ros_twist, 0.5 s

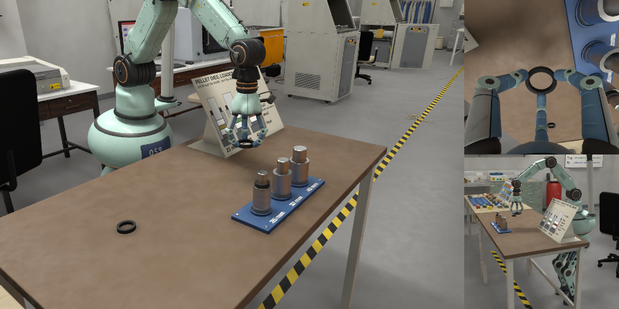R 517 -40 134, -1 0 -100, 64 -76 -1, 47, tips 0 -33 146, 27 15 146, -27 15 146. Base. Camera 1091 -843 511, -56 73 -39, 79 61 0

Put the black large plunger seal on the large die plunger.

twist: {linear: {x: 0.204, y: 0.088, z: 0.042}, angular: {x: 0.00, y: 0.00, z: 0.06}}
gripper: {position: 0.033}
thumb: {thumb_x: 0.000, thumb_y: 0.000, thumb_z: 0.000}
index: {index_x: 0.000, index_y: 0.000, index_z: 0.000}
middle: {middle_x: 0.000, middle_y: 0.000, middle_z: 0.000}
cmd_vel: {linear: {x: 0.000, y: 0.000}, angular: {z: 0.000}}
